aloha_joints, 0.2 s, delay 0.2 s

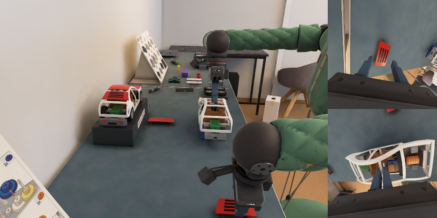R joints 86 2 -83 104 -93 83 -91, 545 325 979, -6 25 -97, 22 -94 -26, 5. L joints 75 112 -86 103 120 -78 -2, 414 783 917, 10 -45 -89, 19 -87 46, 52. Torso joints 608. Camera 418 1312 1336, 29 -88 -38, -95 -32 1
[1.314, 1.954, -1.504, 1.804, 2.102, -1.369, -0.032, 0.47, 1.495, 0.039, -1.448, 1.817, -1.617, 1.442, -1.597, 0.05, 0.608]

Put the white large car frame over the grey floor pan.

[1.314, 1.952, -1.505, 1.801, 2.103, -1.369, -0.034, 0.47, 1.487, 0.035, -1.458, 1.811, -1.625, 1.436, -1.600, 0.00, 0.608]
